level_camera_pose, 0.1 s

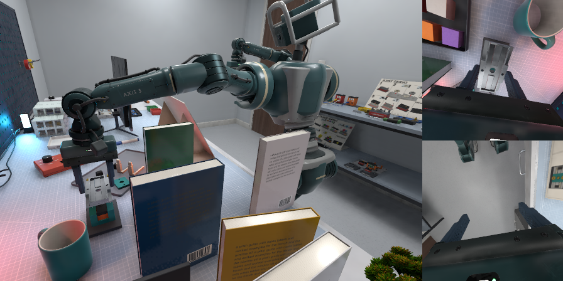R 146 143 1246, 0 100 0, -87 0 -50, 110. L -276 317 450, 0 100 0, -87 0 -49, 56. Base. Camera 432, 2 38 93, 100 -5 0
R536536562500600500413500450110 L431579362500600500413500451056 B500500500

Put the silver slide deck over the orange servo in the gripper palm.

L430580363500600501413500450046
